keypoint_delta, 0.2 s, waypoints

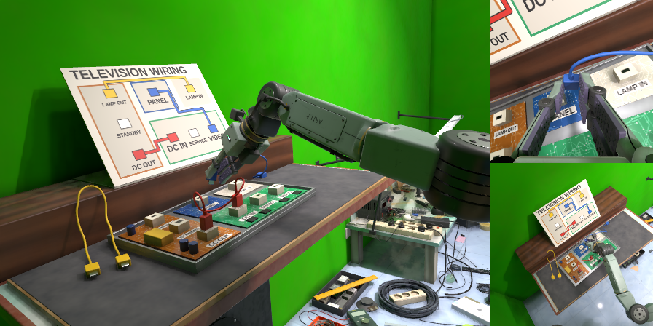R -82 208 844, -60 64 48, 77 29 57, 21. Base. Camera 308, -2 22 97, 100 8 0

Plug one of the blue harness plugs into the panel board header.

R485507479511504505475486488
